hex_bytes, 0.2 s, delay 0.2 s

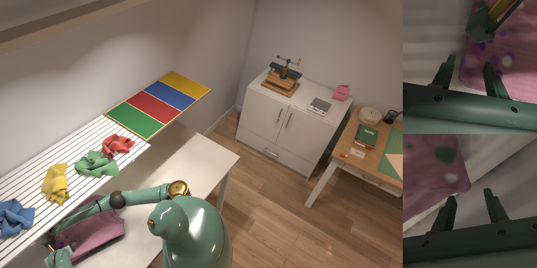R -692 1418 705, -60 71 37, -74 -31 -60, 46. L -576 1417 557, -39 82 42, 77 5 63, 46. Base. Camera 2302, 5 70 71, 100 -8 0

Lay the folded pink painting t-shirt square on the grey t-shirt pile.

7927D18327E87D984AED57CC84B7E77AE7D4803E20800800800
